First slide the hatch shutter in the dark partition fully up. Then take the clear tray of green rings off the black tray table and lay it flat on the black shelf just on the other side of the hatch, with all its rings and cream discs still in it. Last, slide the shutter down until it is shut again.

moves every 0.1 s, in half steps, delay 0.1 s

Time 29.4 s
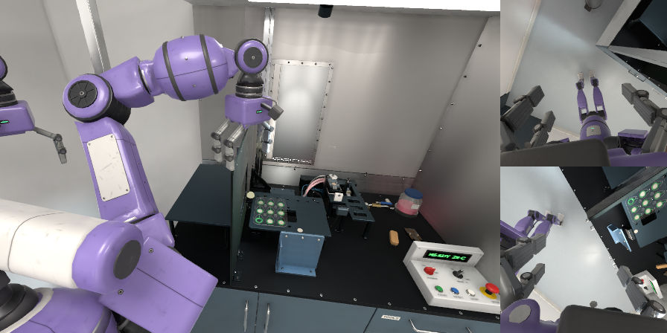C529 R500567387500600500578500563128e421531371 L362576376500600500578500563128e325548308

hold
R511490502495496497500
R525476503488488490500
R538466506483482487500
R547460509478478484500
R551454510476478483500
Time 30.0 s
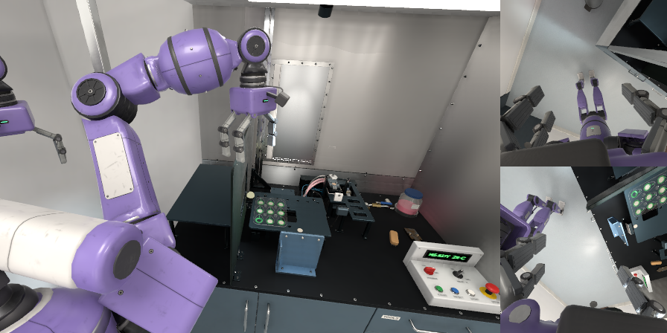C529 R508560388510599488569502572128e427530373 L362576376500600500578500563128e325548308

R549452510474478483500
R547452511474478485500e533496512
R545452511474478485500e533496512
R546450513472480483500e532502516
R544450515472480483500
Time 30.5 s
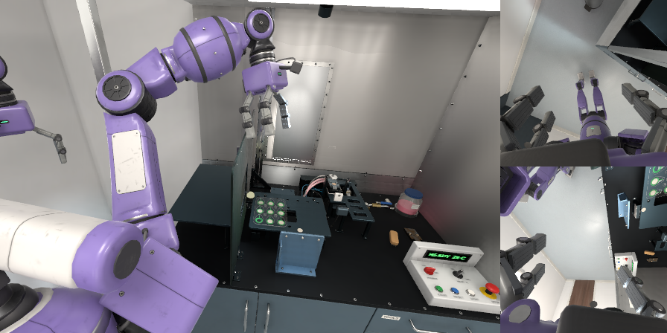C529 R521546391528590468554513583128e437529377 L362576376500600500578500563128e325548308

R542450518472480483500
R541448518472480483500
R539448519470480484500
R537448519470482484500
R533448522470482484500
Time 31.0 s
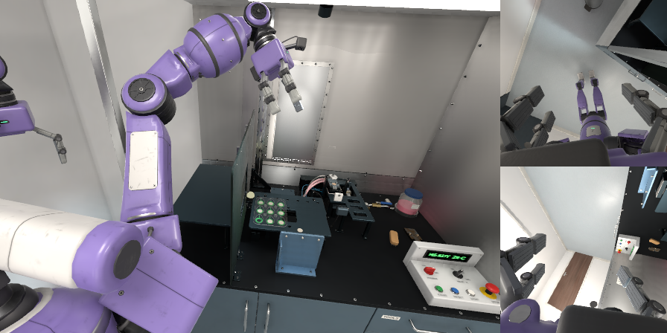C529 R531533395545576453542528586128e444531382 L362576376500600500578500563128e325548308

R532448524468484484500
R530448524468484484500
R528450527468484484500
R524448528468486484500e526512515
R520448528468486484500e523514514
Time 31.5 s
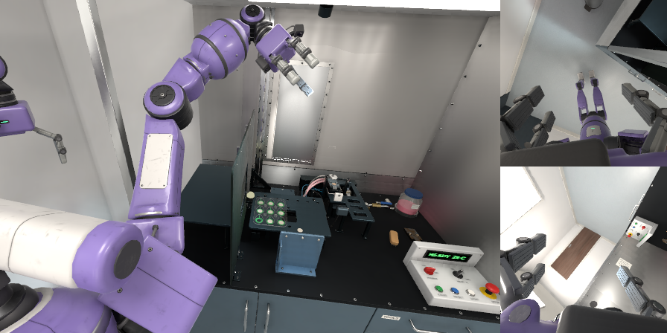C529 R539518403564550441534550580128e454535388 L362576376500600500578500563128e325548308

R518448529468486484500e518518517
R515450532468486482500e512520520
R511450534468488482500
R507452535468488482495
R507454533468488482500
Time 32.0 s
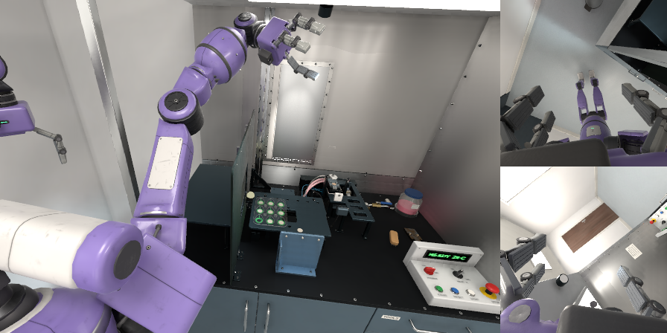C529 R543505411575524439534566567128e459539391 L362576376500600500578500563128e325548308

R503456532468490482487
R500462531467490480500
R501472526469486478480
R501480524471486477500
R501484522473488477474
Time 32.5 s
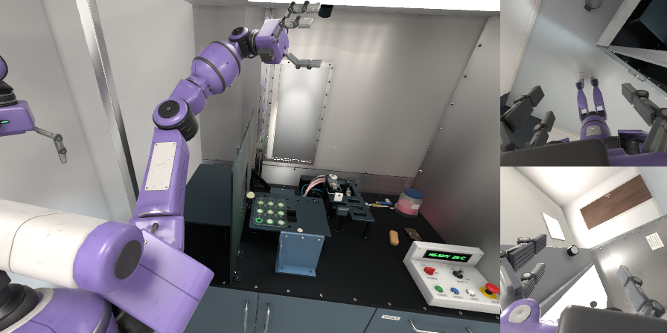C529 R544495419583489446541578548117e450549398 L362576376500600500578500563128e325548308

R504486522472488475500e449542519
R508488519474488475492
R506490517474486475500
R503490516474486475493
R503492514474486475500
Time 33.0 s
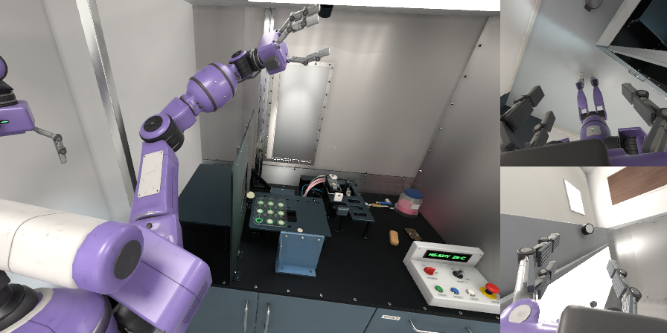C529 R546491425582457462555576534088e439562403 L362576376500600500578500563128e325548308

R502494512477484476492
R500494508475482479500
R497496505475482479492
R493498506474482481500
R489502508471482488493
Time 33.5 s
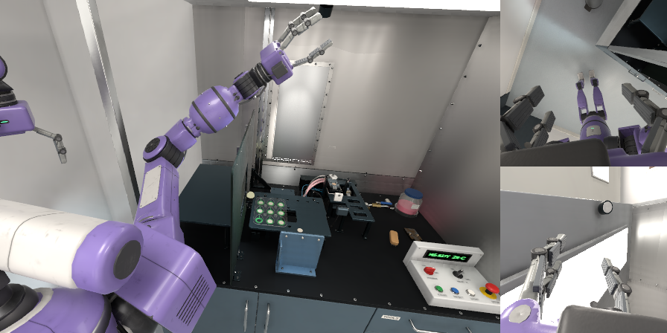C529 R545490427575435489565571525074e437582410 L362576376500600500578500563128e325548308

R484504510468482492500
R478504511466484493500
R482502510474488495500
R493502506
hold
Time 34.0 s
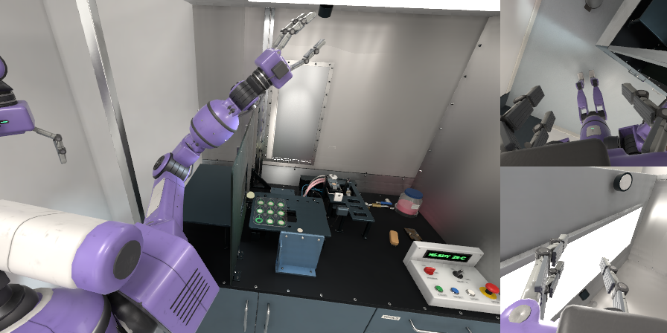C529 R541491429572432514567573516067e440594412 L362576376500600500578500563128e325548308

hold
R498500500498500498494
R485502507485494497500
R471506516473490496489
R462508522466490493500
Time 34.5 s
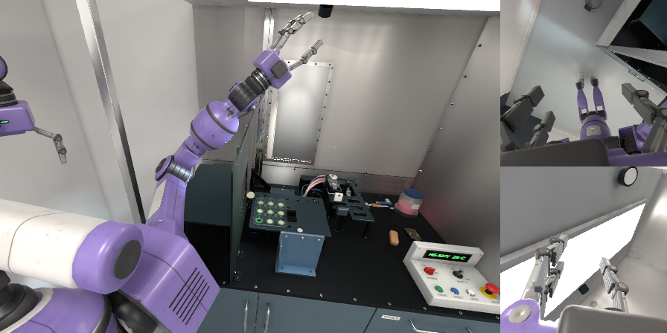C529 R539491430570432521567573513067e441596412 L362576376500600500578500563128e325548308

R458508523463490491487e526534505
R456510525463490491500e526528505
R454512526465490489496
R451514529467492487500
R448514527467494487496
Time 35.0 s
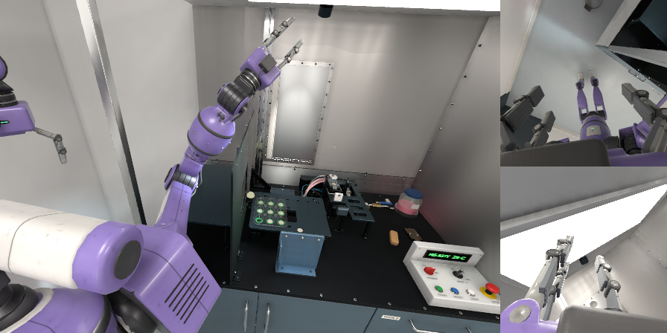C529 R525495438560439552574567493048e447605414 L362576376500600500578500563128e325548308

R447520529466494485500
R445526532466494485497
R446532534466496485500
R446536536466498483496
R446542536466498483500
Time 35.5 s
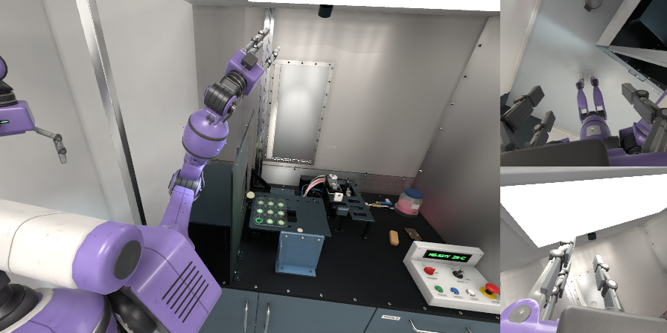C529 R510502447549451572583550477038e449610414 L362576376500600500578500563128e325548308

R448548535466498483497
R450554537466500483500
R450558537466500483500
R452562536466500485500
R454566536466502485500
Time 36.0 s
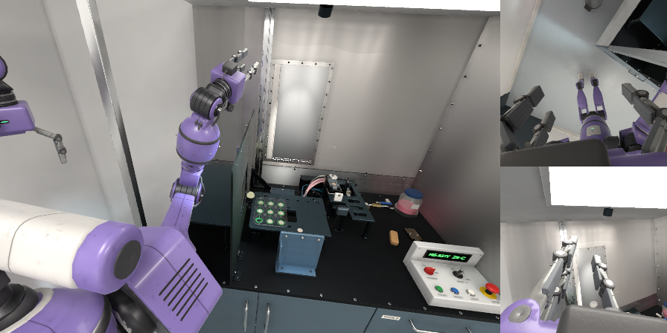C529 R496518457543469585590526464035e449618413 L362576376500600500578500563128e325548308

R456570536466502483500
R460576535466502483500
R462580534468504482500
R464584534468504482500
R466588532466504483500
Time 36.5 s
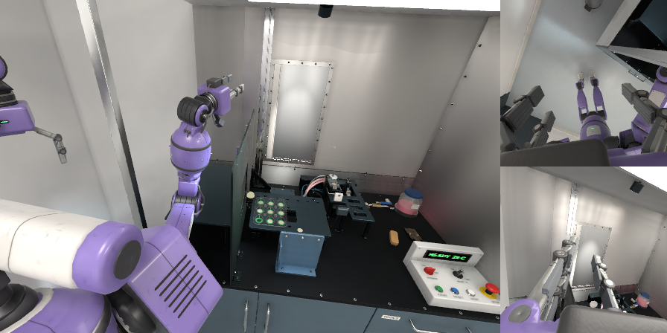C529 R486537465542487590590501457035e449627411 L362576376500600500578500563128e325548308

R469590529466504483500
R473592526467506480500
R472594524467506480500
R476598521468506482500
R477600519468506482500
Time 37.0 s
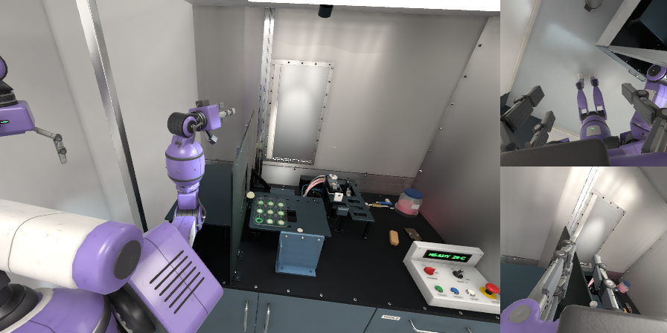C529 R478565473547509587585468457035e451642406 L362576376500600500578500563128e325548308

R481600516467506480500
R484600511469506480500
R485602507469506480500
R487602505467506480500
R490602500467506480500e519540474
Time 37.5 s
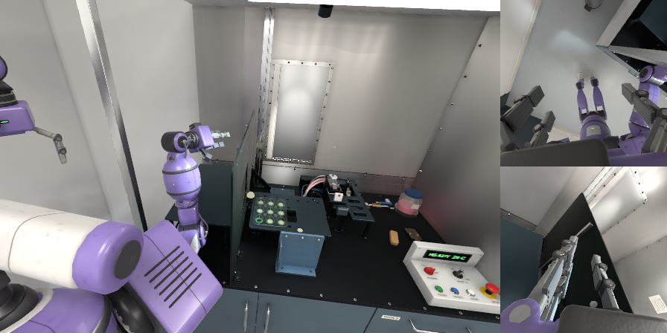C529 R474590476555523580575444465035e454653400 L362576376500600500578500563128e325548308

R491602496469506480500e523540473
R494600493469506480500e514542469
R498602490467506480500e488546462
R501600487469506480500e481546459
R505598487469504480500e478546455
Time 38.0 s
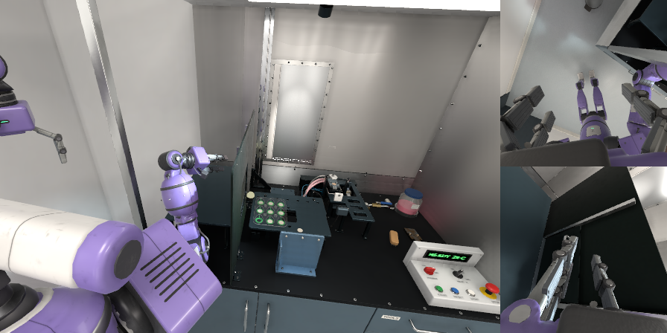C529 R472618474565534568560422481035e457665391 L363576376500600500578500563128e325548308

R515586493474504483500e490536463
R520568500481504488500
R515540501488502492500
hold
hold
